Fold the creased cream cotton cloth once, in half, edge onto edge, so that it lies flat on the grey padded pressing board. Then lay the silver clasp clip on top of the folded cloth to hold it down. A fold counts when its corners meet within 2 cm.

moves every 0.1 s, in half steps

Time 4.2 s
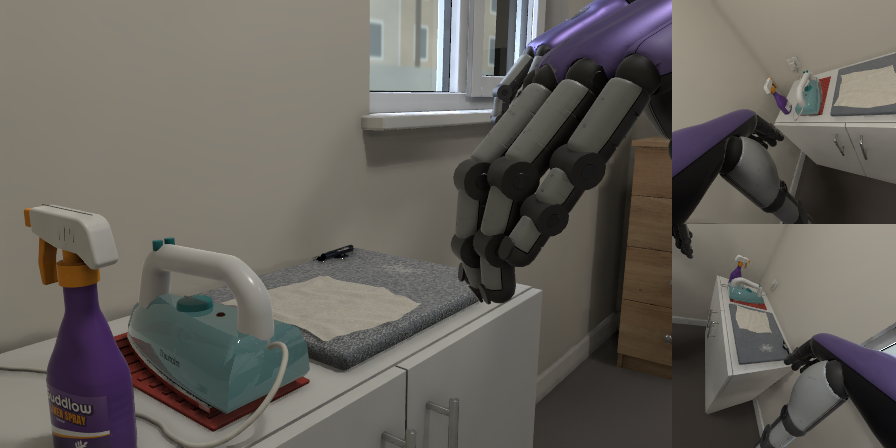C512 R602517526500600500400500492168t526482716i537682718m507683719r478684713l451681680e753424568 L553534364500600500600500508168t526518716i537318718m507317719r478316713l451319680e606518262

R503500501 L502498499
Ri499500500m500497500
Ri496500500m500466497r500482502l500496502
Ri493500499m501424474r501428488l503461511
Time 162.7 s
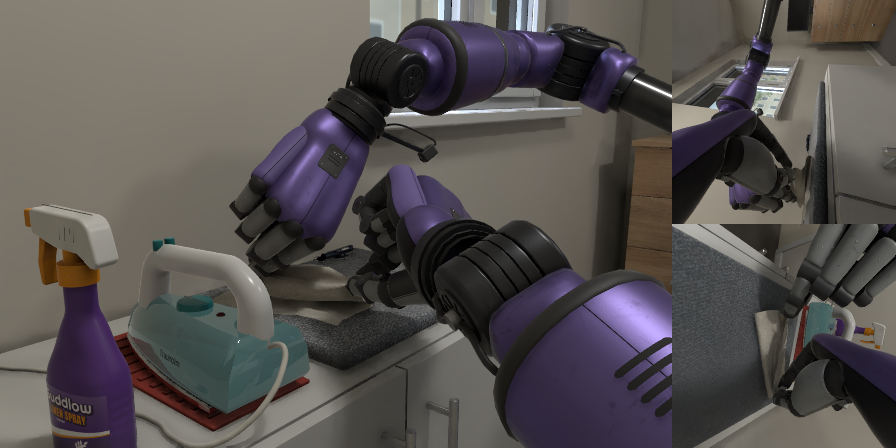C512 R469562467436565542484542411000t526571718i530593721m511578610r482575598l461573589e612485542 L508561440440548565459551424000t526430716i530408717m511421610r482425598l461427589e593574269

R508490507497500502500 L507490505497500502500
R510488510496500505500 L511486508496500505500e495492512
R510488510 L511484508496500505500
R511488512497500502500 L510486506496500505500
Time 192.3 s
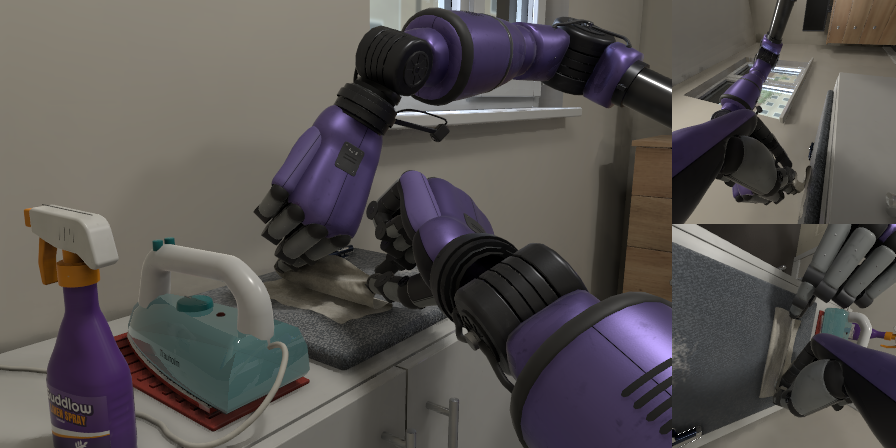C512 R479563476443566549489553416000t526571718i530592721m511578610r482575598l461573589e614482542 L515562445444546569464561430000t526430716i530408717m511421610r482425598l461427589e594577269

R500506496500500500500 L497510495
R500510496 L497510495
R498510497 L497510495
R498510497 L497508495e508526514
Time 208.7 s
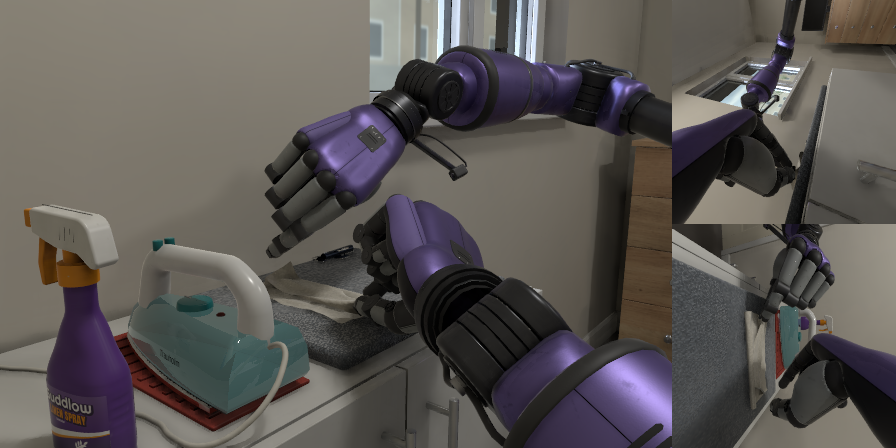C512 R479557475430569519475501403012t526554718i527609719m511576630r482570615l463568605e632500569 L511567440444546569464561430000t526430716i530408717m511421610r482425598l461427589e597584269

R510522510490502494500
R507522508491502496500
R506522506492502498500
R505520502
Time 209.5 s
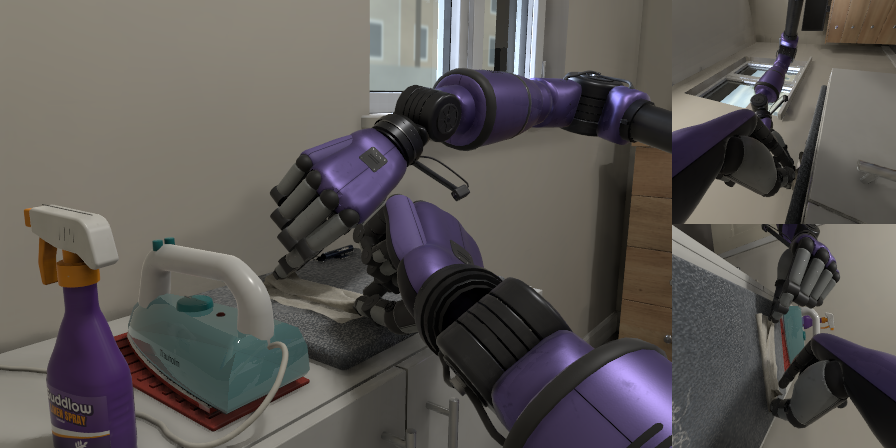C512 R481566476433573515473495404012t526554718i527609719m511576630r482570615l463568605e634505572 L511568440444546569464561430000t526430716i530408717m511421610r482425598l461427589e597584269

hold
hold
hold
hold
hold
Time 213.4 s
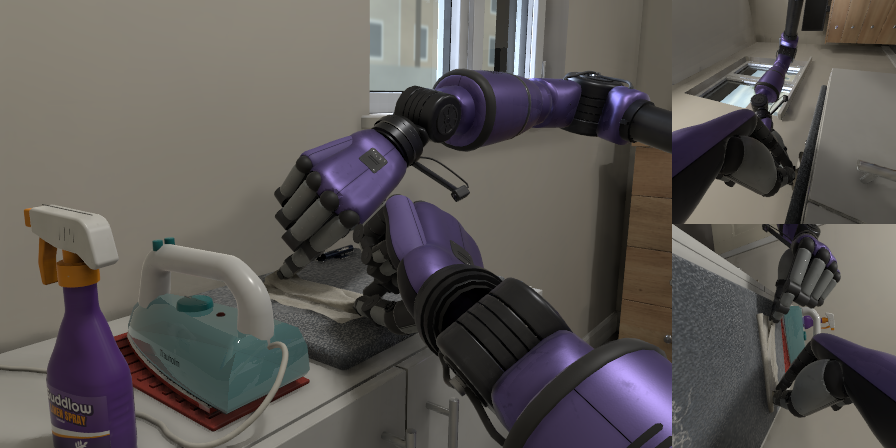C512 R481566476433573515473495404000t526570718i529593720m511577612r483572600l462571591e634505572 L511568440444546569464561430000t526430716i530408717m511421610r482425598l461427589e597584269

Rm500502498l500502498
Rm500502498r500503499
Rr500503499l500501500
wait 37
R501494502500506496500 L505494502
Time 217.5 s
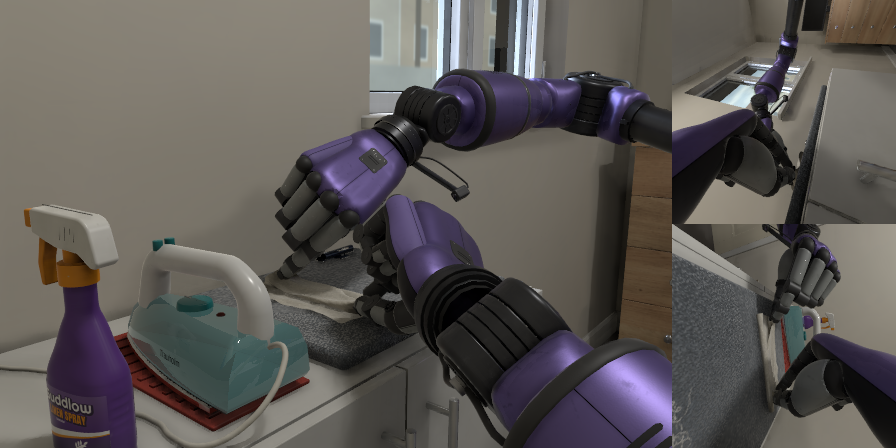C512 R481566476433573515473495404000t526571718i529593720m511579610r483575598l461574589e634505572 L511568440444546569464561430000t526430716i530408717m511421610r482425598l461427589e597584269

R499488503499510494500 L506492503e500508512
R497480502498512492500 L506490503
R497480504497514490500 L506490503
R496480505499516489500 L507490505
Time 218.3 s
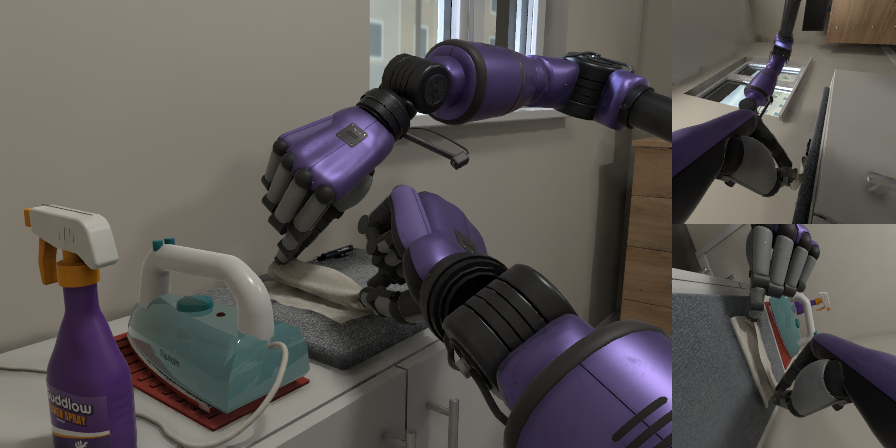C512 R480560479449583524454497411000t526571718i529593720m511579610r483575598l461574589e629495564 L512565442444546569464561430000t526430716i530408717m511421610r482425598l461427589e595580269

R494482506500516491500 L509488504
R492482507500516491500 L509486504
R492482507499516489500 L509486504
R490484508499516489500 L509486504
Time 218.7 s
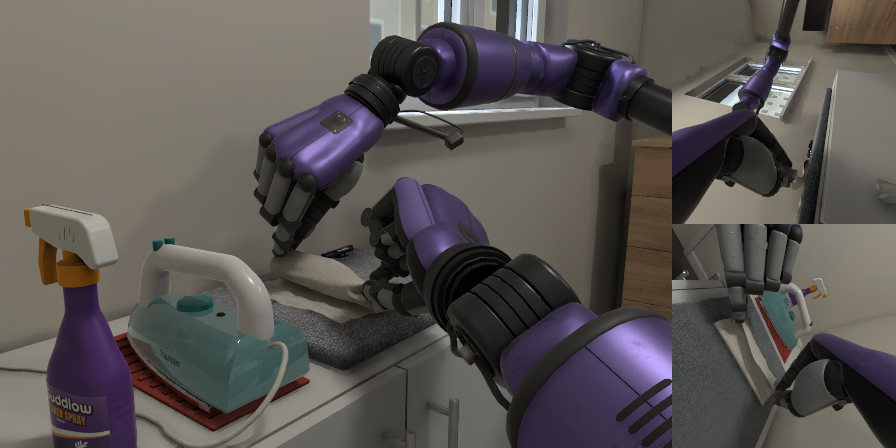C512 R478557480460587528444500417000t526571718i529593720m511579610r483575598l461574589e625490559 L513563443444546569464561430000t526430716i530408717m511421610r482425598l461427589e595578269

R490486506500516491500 L511488503
R491488505499516494500 L511486503
R490488508499514494500 L511486503
R491490509501512493500 L512486505i503520492e501508511
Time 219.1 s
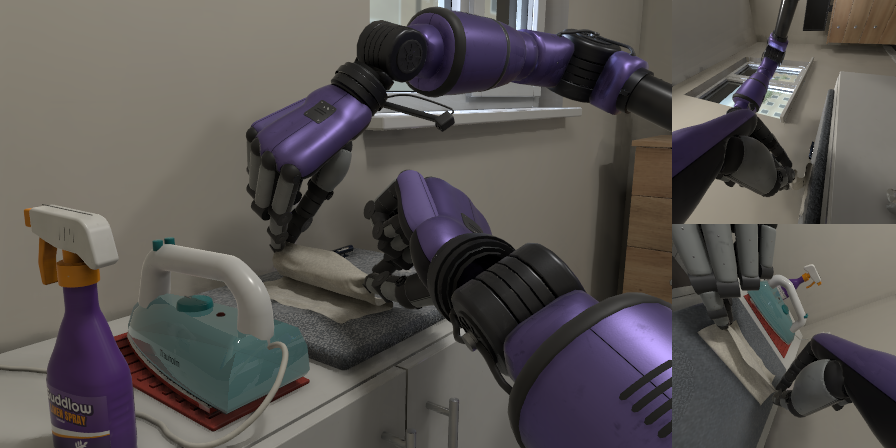C512 R477555481470591530435503424000t526571718i529593720m511579610r483575598l461574589e622486553 L514561445444546569464561430000t526430716i530408717m511421610r482425598l461427589e594576269

R491492509501512493500e463502466 L511490503
R495494507 L511492499
hold
hold
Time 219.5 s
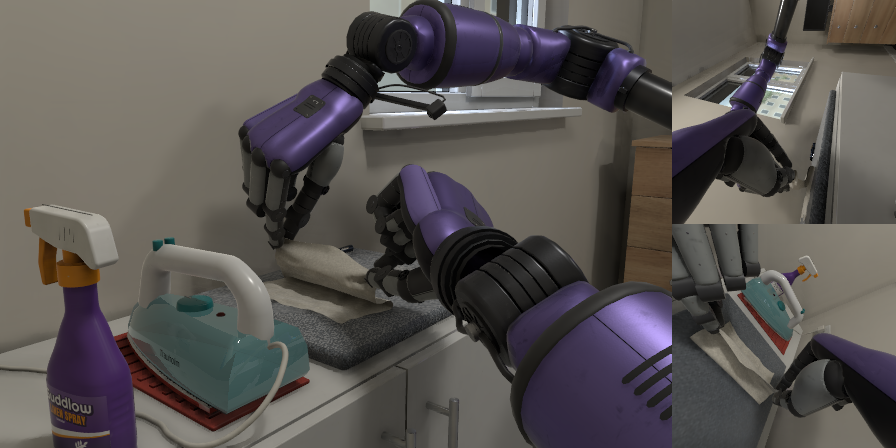C512 R477555482475592531431506428000t526571718i529593720m511579610r483575598l461574589e619485550 L515560445444546569464561430000t525430716i529408717m511421609r482425598l461427589e594574269

hold
hold
R497502504501502502500 L507500496
R496508500500504500500 L504506495
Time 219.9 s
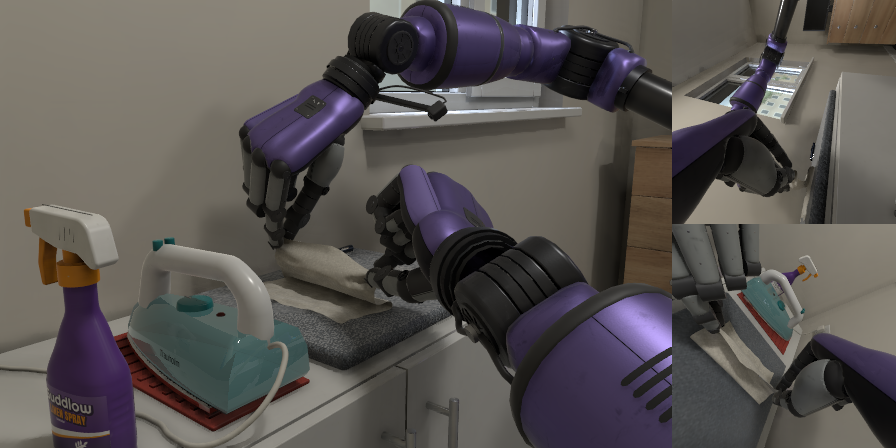C512 R476555482475592531431505428000t526571718i529593720m511579610r483575598l461574589e620485550 L515560445444546569464561430000t525430716i529408717m511421609r482425598l461427589e594575269

R495512496499506498500 L502510495
R497512495499506498500 L502510495
R497510495500506500500 L502506495
R496510493500506500500 L502506495
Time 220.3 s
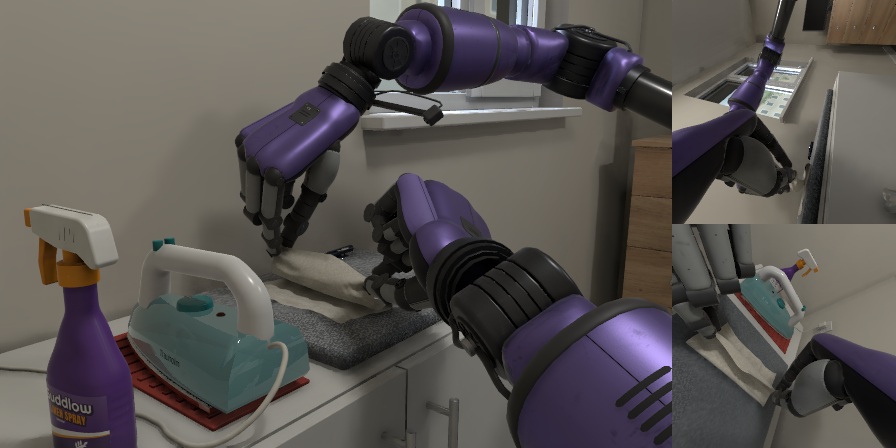C512 R476558480478593531428506431000t526571718i529593720m511579610r483575598l461574589e618484548 L514562445444546569464561430000t525430716i529408717m511421609r482425598l461427589e594578270

R495512491499504498500 L499508494
R494516494499504498500 L497510495
R494516494499506498500 L497510495
R492516490497506499500 L499508494e504528511
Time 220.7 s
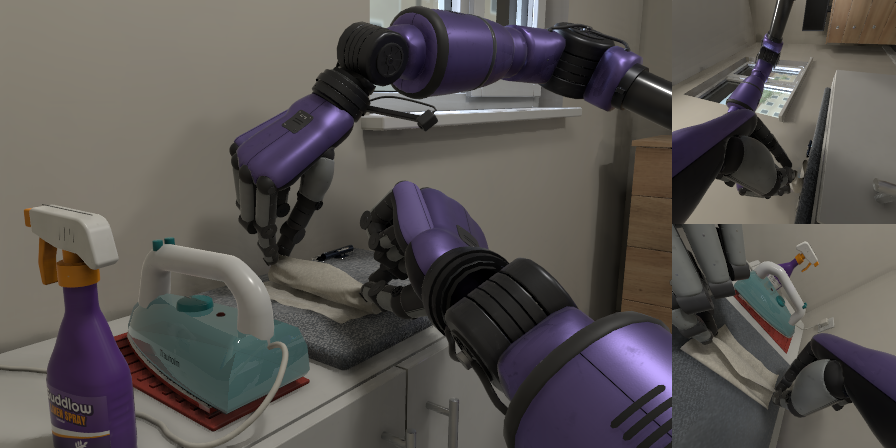C512 R475561478482593531425507434000t526571718i529593720m511579610r483575598l461574589e615484545 L513565444444546569464561430000t525430716i529408717m511421609r482425598l461427589e595580270

R491514489497506499500 L500508491500500500500
R491514491499506498500 L499508489
R489510492499506498500 L498504492
R490508490499506498500 L499502494
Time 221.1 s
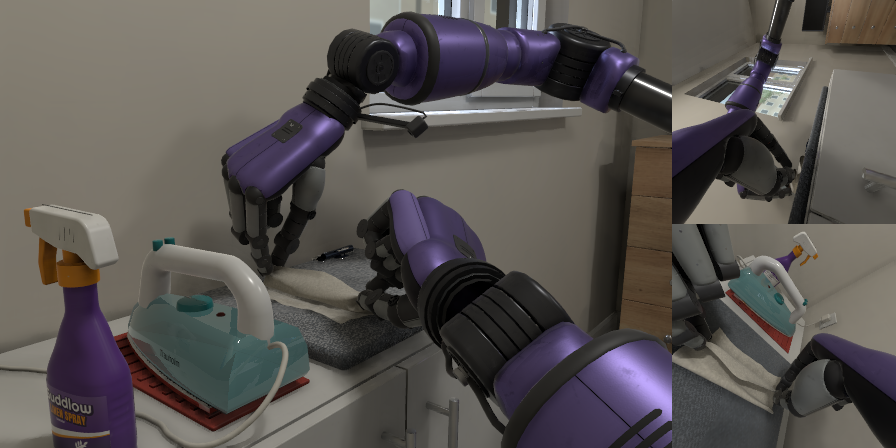C512 R472564476486594530422508438000t526571718i529593720m511579610r483575598l461574589e612485542 L512566442444546569464561430000t525430716i529408717m511421609r482425598l461427589e596583269

R490510490497506499500 L502504495
R491512491497506499500 L502502495
R492508493500506500500 L500500496
R493502492500506500500 L501498497
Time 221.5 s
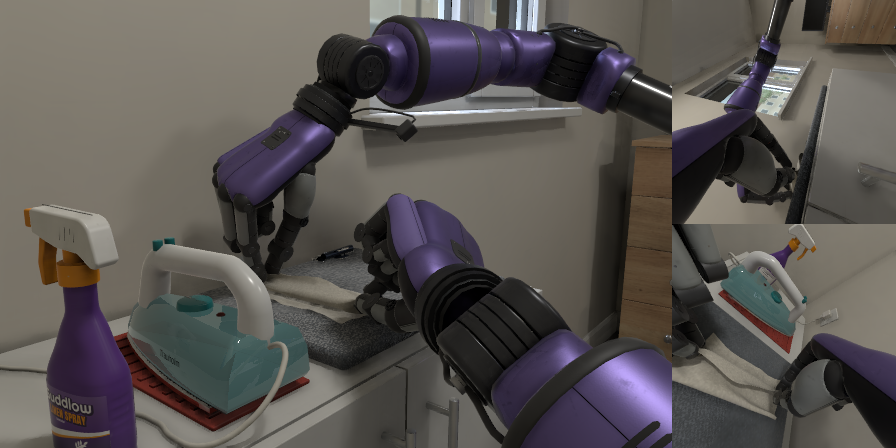C512 R470567474489595529420509441000t526571718i529593720m511579610r483575598l461574589e609485538 L511568441444546569464562430000t525430716i529408717m511421609r482425598l461427589e596584269

R493500492500506500500
R494502494498504501500 L503498496
R498502497498502501500
hold
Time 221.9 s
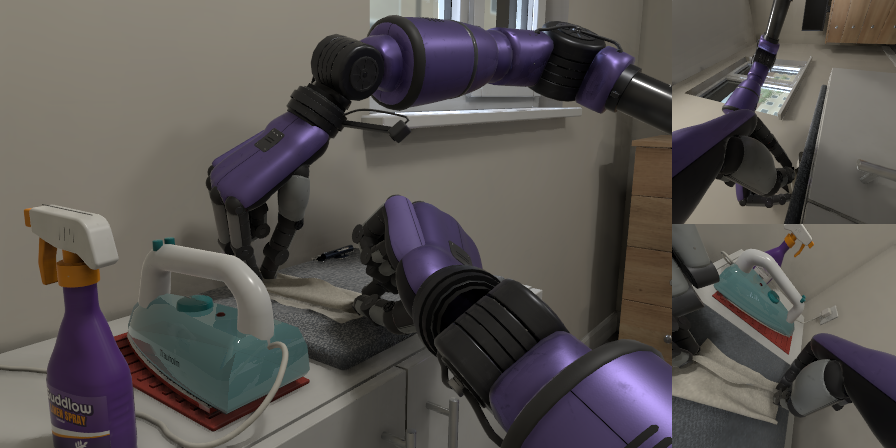C512 R469568472491595528418509444000t526571718i529593720m511579610r483575598l461574589e607485536 L510568441444546569464561430000t525430716i529408717m511421609r482425598l461427589e596584269

hold
L503496496488500511500t504478492e492480502
L500494491478500522500t503485495i502513495m500501503r500501503l501501503
L494490490472500525500t502499500i500499500m500501508r500502506l502503509
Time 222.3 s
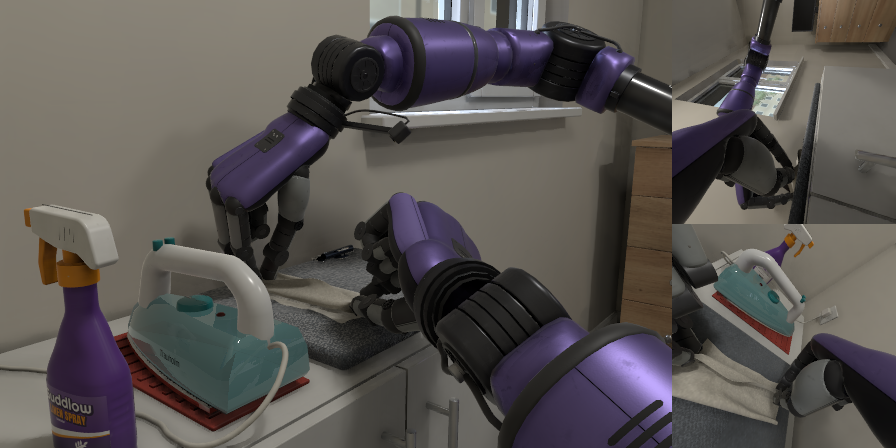C512 R469568472491595528418509444000t526571718i529593720m511579610r483575598l461574589e607485536 L509568440440546566460553426000t525430716i529407717m511421610r482426599l462427590e595578268

L493496488470500524500t501509502i498490502m500505514r500504513l501503507
L487500484471500525500t501516502i497483502m499502515r500502507l501503510
L486500483471500525500t500510502i498490502r500500503l501502507e489450504
L485498485472500525500t500511500i499490500m500500504r500500504l501501504
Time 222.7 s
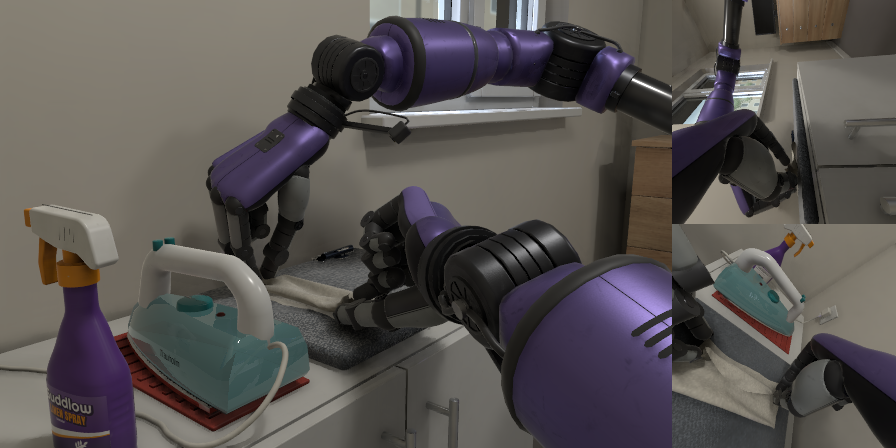C512 R469568473491595528418509444000t526570718i529593720m511579610r483575598l461574589e607485536 L507568437433547557453531418006t526442718i527395719m511425627r482429609l463432601e592564266

L484496488472500525500t500502500i500498500m500499502l500500502
L483500491471500523500t500508500i499491500r500500504
L482502492473500522500t500503500i499496500r500501503e490460519
L483500498477500520500t500506500i499494500
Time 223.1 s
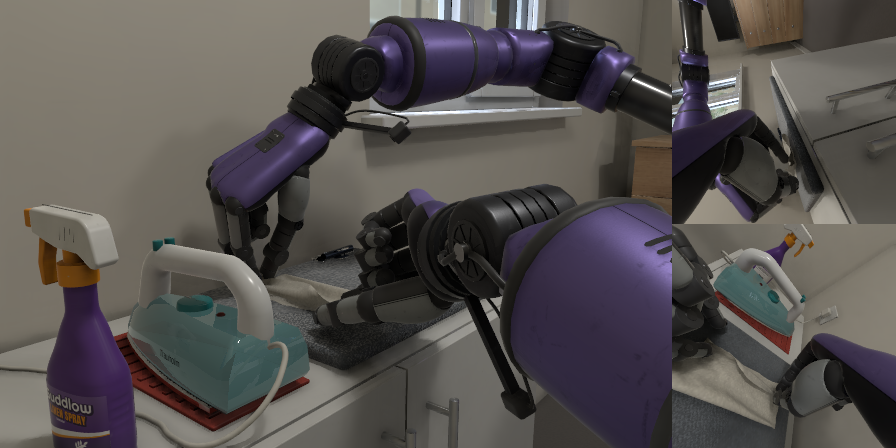C512 R469568472491595528418509444000t526571718i529593720m511579610r483575598l461574589e607485536 L501569434423544547449502414019t526450718i527387719m511423630r483429615l462432604e590552267

L483496503480498518500
L484494509484498516500
L484494511484500513500
L481496515489500509500
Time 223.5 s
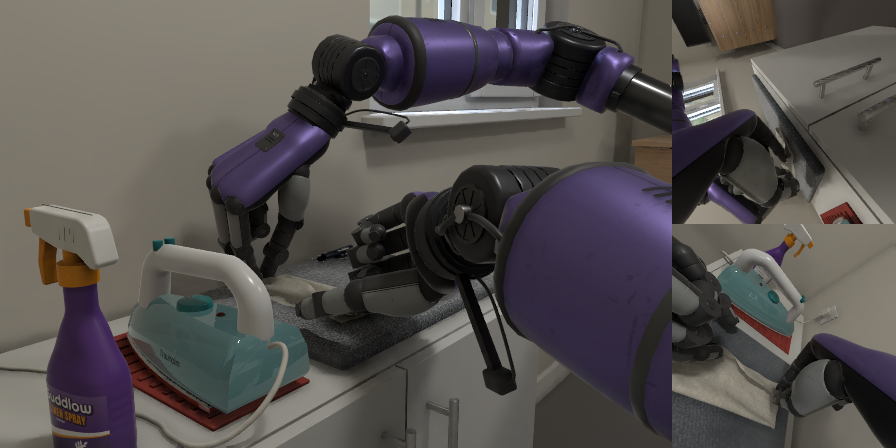C512 R469567472490595528418508444000t526571718i529593720m511579610r483575598l461574589e607485536 L496568435418539541450484415024t526453718i526384719m511423630r483430616l462432604e588545272

L480496513492500507500
L489496509
L499496503
hold
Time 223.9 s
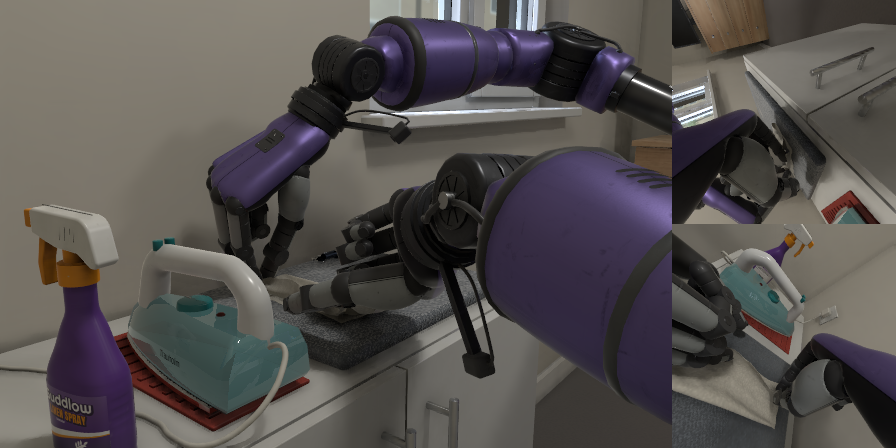C512 R469568472490595528418508444000t526571718i529593720m511579610r483575598l461574589e607485536 L493568437417539540450480416024t526453718i526384719m511423630r483430616l462432604e587543276

hold
hold
hold
L503498501
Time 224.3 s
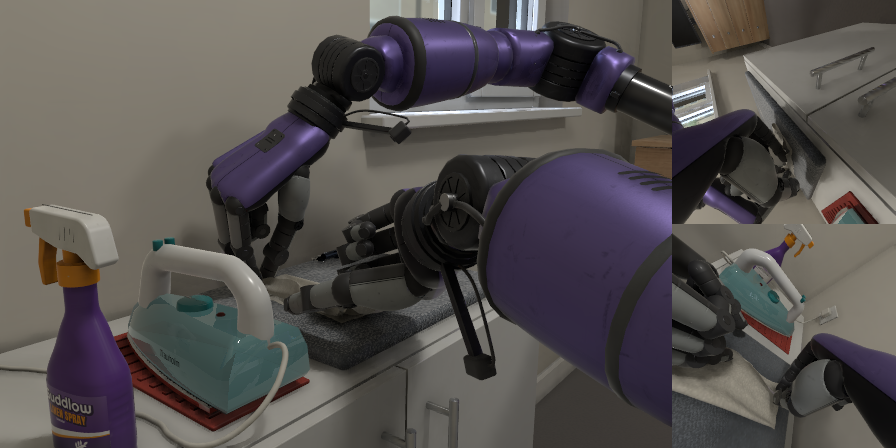C512 R469568472490595528418508444000t526571718i529593720m511579610r483575598l461574589e607485536 L493568437417538540450480416024t526453718i526384719m511423630r483430616l462432604e587543275

hold
L503500501
hold
hold
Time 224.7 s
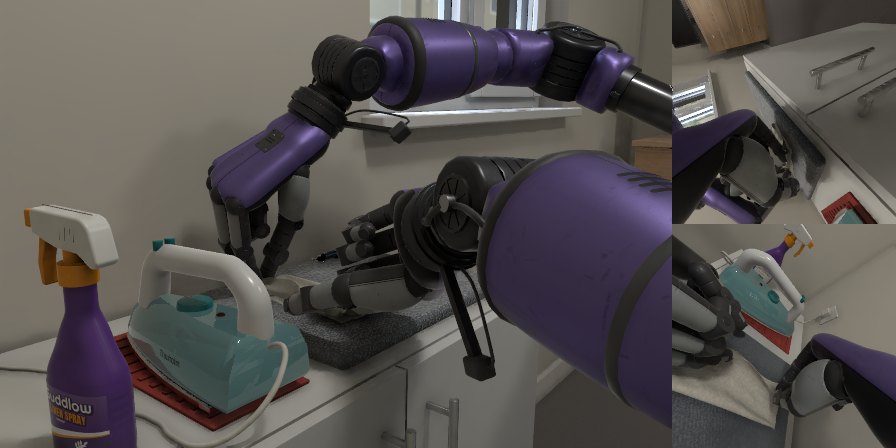C512 R469568472490595528418508444000t526571718i529593720m511579610r483575598l461574589e607485536 L493568437417538540450480416024t526453718i526384719m511423630r483430616l462432604e587543276

hold
hold
hold
hold
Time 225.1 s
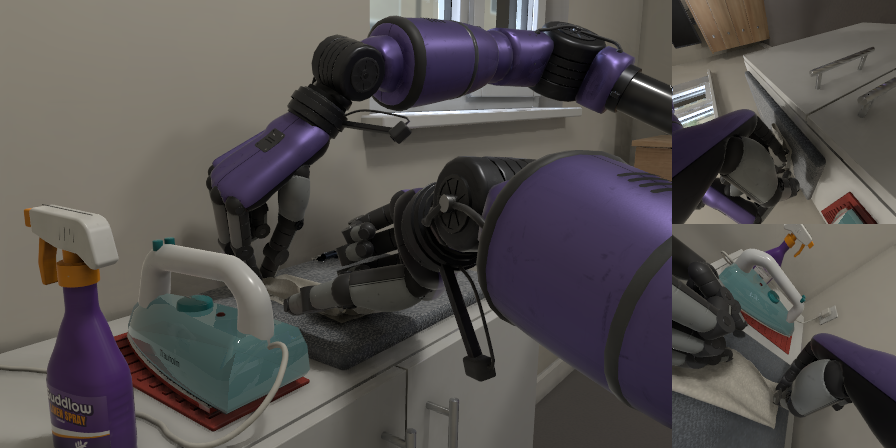C512 R469568472490595528418508444000t526571718i529593720m511579610r483575598l461574589e607485536 L493568437417538540450480416024t526453718i526384719m511423630r483430616l462432604e587543276

hold
hold
hold
hold
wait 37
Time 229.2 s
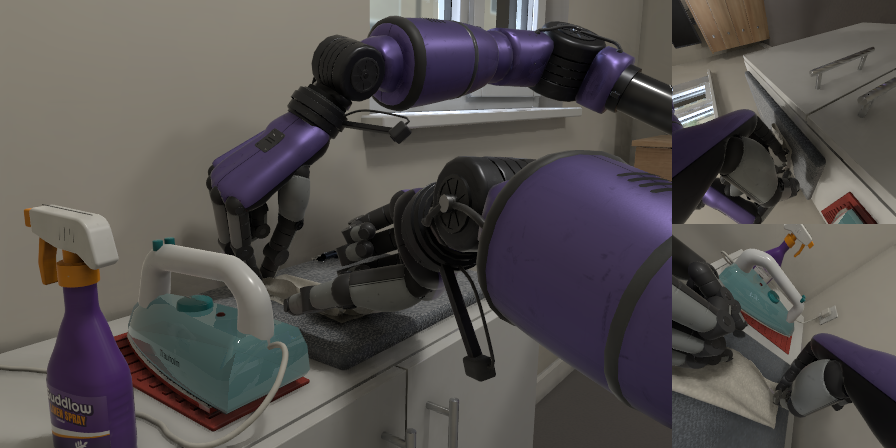C512 R469568472490595528418508444000t526571718i529593720m511579610r483575598l461574589e607485536 L493568437417538540450480416024t526453718i526384719m511423630r483430616l462432604e587543276

L503490498
L503480498
L504470495e499494507
L505468493
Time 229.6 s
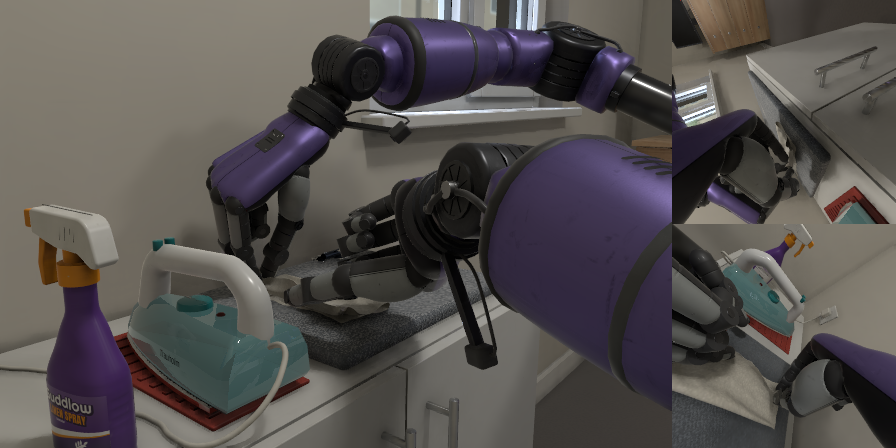C512 R469568472490595528418509444000t526571718i529593720m511579610r483575598l461574589e607485536 L493564436417538540450480415024t526453718i526384719m511423630r483430616l462432604e588541275

L509464488
L514466483
L518462479
L524462477
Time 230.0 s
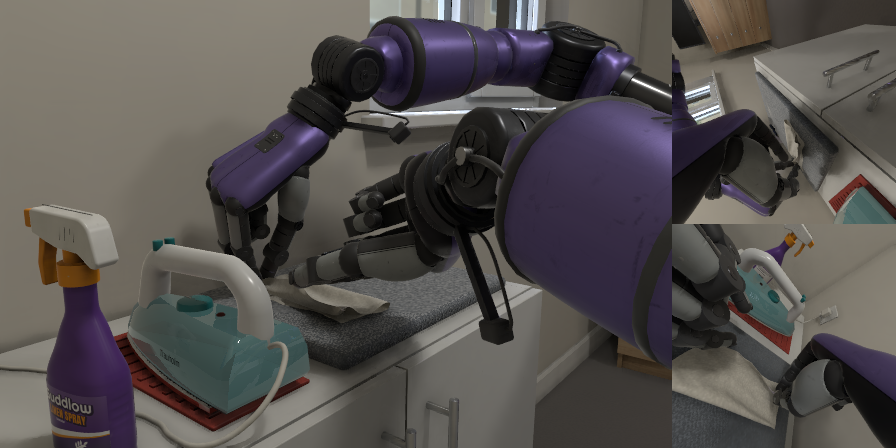C512 R469568472491595528418509444000t526571718i529593720m511579610r483575598l461574589e607485536 L496557432417538540450480416024t526453718i526384719m511423630r483430616l462432604e588537272

L528464473
L527468467
L530472463e508496468
L530474460
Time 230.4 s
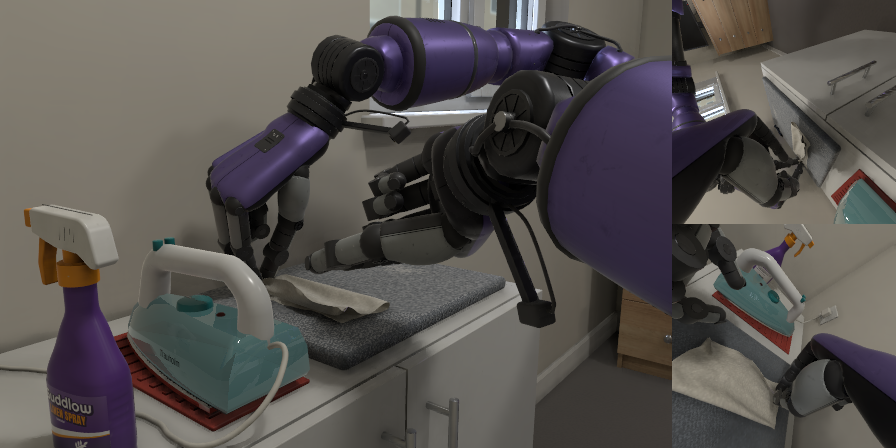C512 R469568472491595528418509444000t526571718i529593720m511579610r483575598l461574589e607485536 L502550425416538540451480415024t526453718i526384719m511423630r483430616l462432604e590534264

L532478464
L532484466
L526488472
L521488479
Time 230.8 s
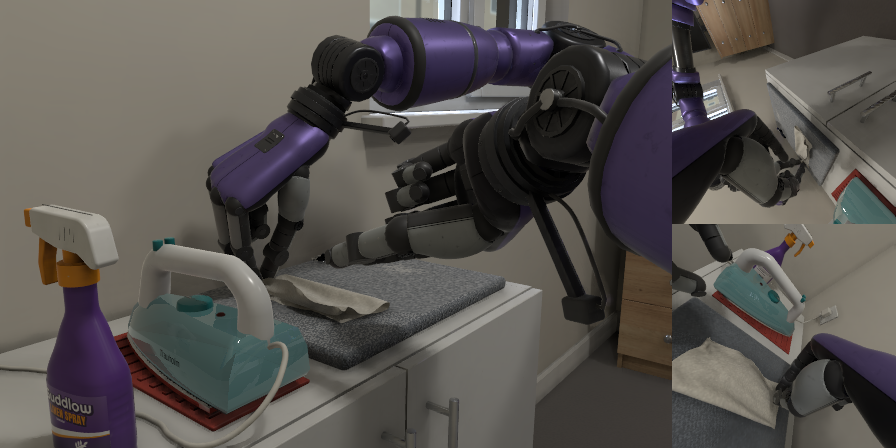C512 R469568472491595529418509444000t526571718i529593720m511579610r483575598l461574589e607485536 L507547418417538540450480415024t526453718i526384719m511423630r483430616l462432604e593533255

L512492489
L507498496
hold
hold
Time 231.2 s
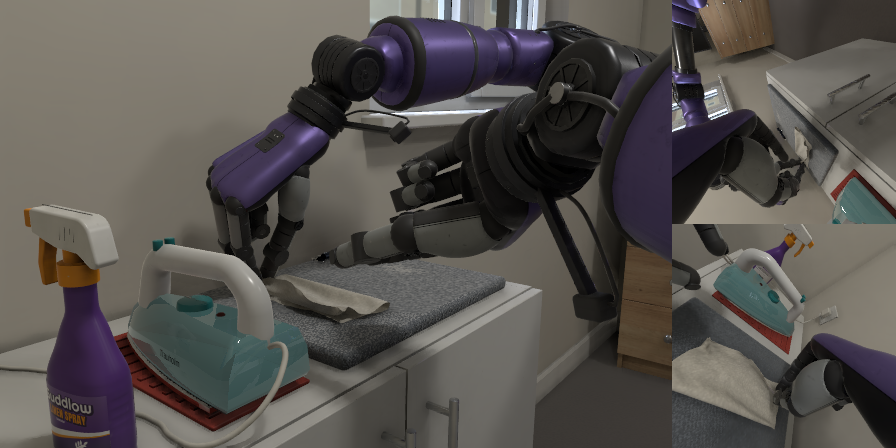C512 R469568472490595528418509444000t526571718i529593720m511579610r483575598l461574589e607485536 L508547417417538540450480416024t526453718i526384719m511423630r483430616l462432604e593532254

hold
hold
L503498501
hold
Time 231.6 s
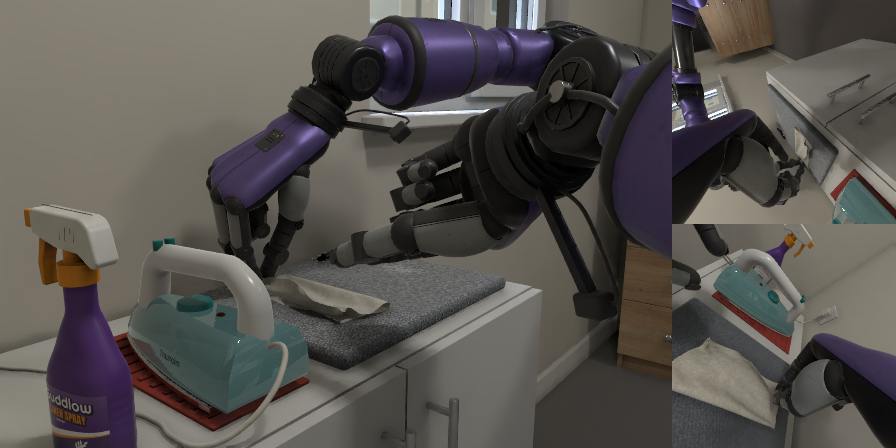C512 R469568472490595528418508444000t526571718i529593720m511579610r483575598l461574589e607485536 L508547417417538540450480416024t526453718i526384719m511423630r483430616l462432604e593532254

hold
hold
hold
hold
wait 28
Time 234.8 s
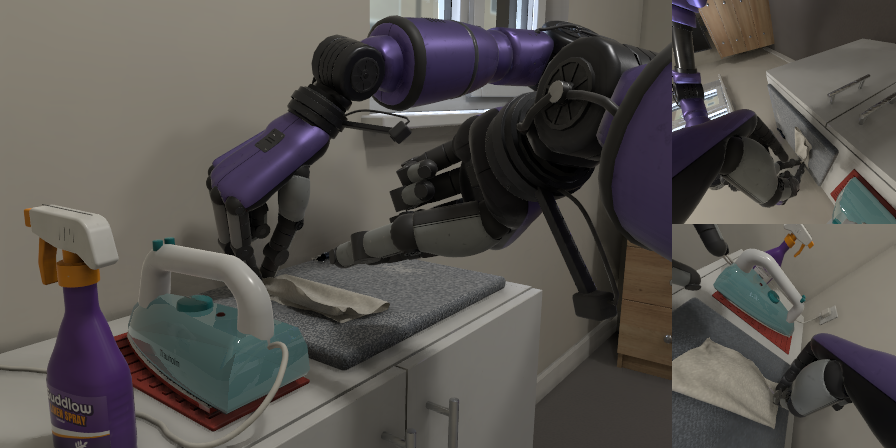C512 R469568472490595528418508444000t526571718i529593720m511579610r483575598l461574589e607485536 L508547417417538540450480416024t526453718i526384719m511423630r483430616l462432604e593532254

hold
hold
hold
hold
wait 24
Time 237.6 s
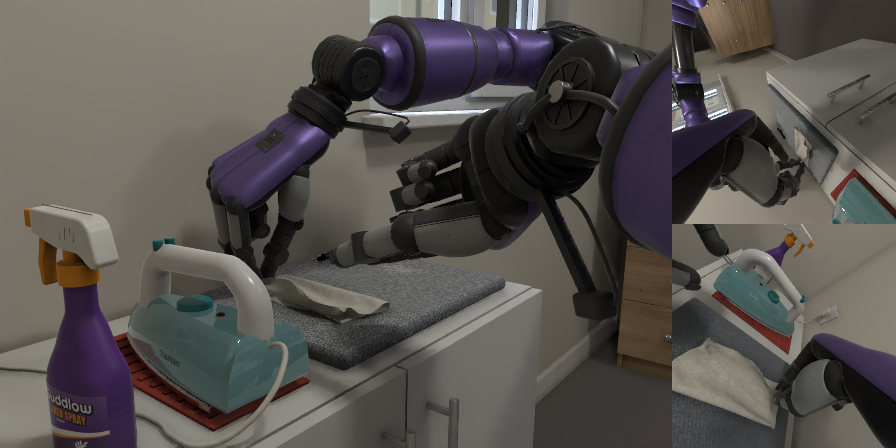C512 R469568472490595528418508444000t526571718i529593720m511579610r483575598l461574589e607485536 L508547417417538540450480416024t526453718i526384719m511423630r483430616l462432604e593532254

hold
hold
hold
hold
hold
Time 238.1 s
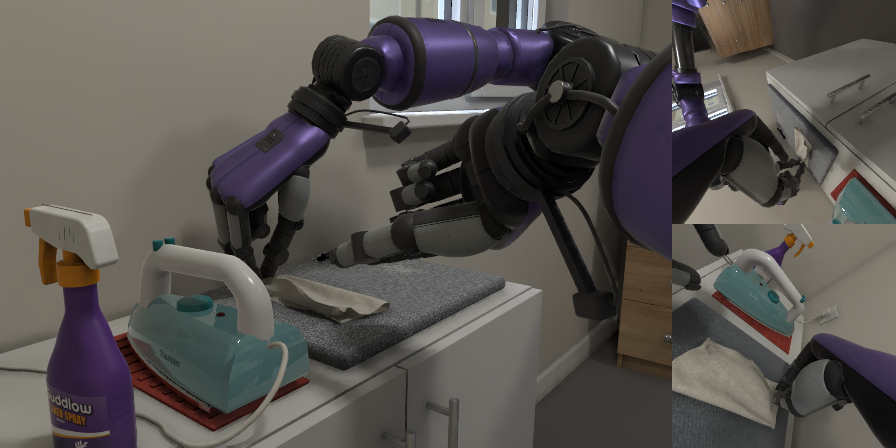C512 R469568472490595528418508444000t526571718i529593720m511579610r483575598l461574589e607485536 L508547417417538540450480416024t526453718i526384719m511423630r483430616l462432604e593532254

hold
hold
hold
hold
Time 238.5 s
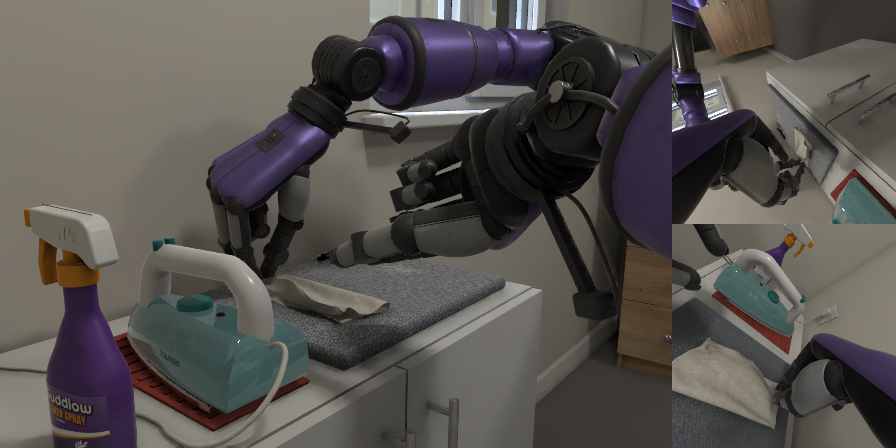C512 R469568472490595528418508444000t526571718i529593720m511579610r483575598l461574589e607485536 L508547417417538540450480416024t526453718i526384719m511423630r483430616l462432604e593532254

hold
hold
hold
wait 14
R496498497497500504500t503524491i504476490m500499502r500499501l501499501
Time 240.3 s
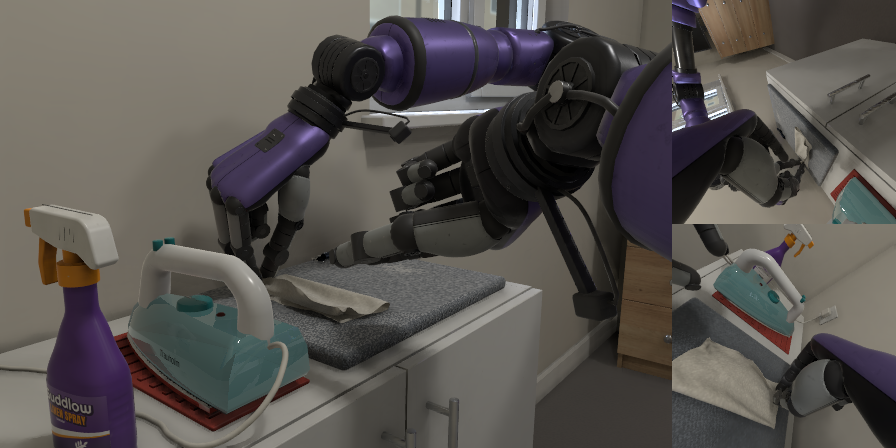C512 R469568472490595528418508444000t526571718i529593720m511579610r483575598l461574589e607485536 L508547417417538540450480416024t526453718i526384719m511423630r483430616l462432604e593532254

R493496495491500509500t502513495i502487495m500501506r500499503l501499503
R490494494486500512500t501493499i499511501m500498515r500497509l502494509
R490492494483500514500t500496500i499504500m500497515r500496515l501497508
R485492494482500517500t500487501i498513500m499498510
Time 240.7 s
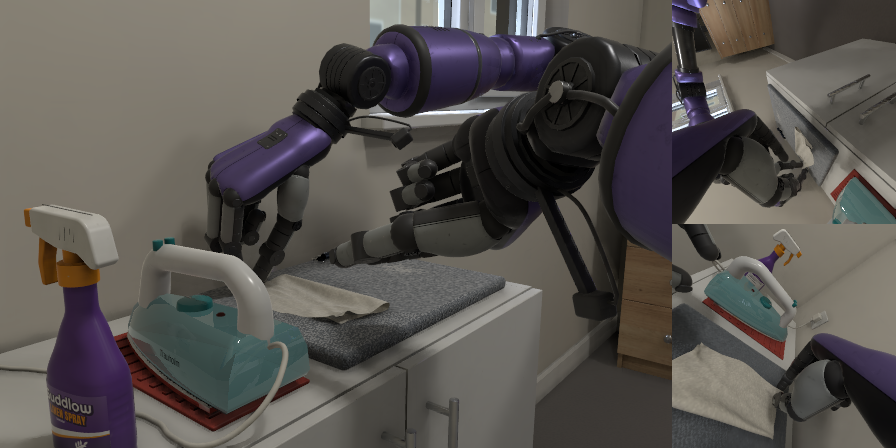C512 R465567470482596519418495444000t526566717i528599720m511576626r483571612l462569598e610487541 L508547417417538540450480416024t526453718i526384719m511423630r483430616l462432604e593532254

R483494494482500517500t500484501i498516500m499499505r500499507l501500503
R483496494484500516500i498512499m500500503l501500503
R483498494485500515500i499506500l500500503
R484496493486500512500l500500503
